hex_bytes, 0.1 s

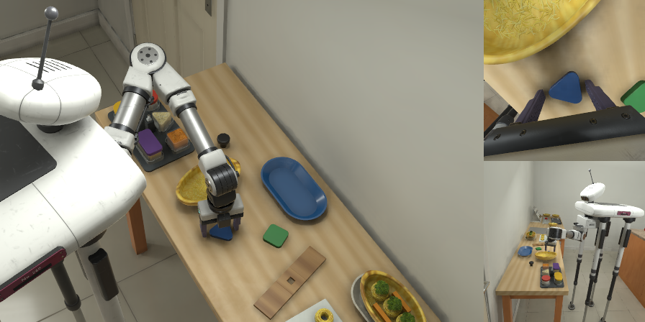R 6 1402 850, 0 100 0, 96 0 27, 78. Base. Camera 1418, 4 79 61, 100 -5 0

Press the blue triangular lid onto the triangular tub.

7FF8068058008008004B8800800800
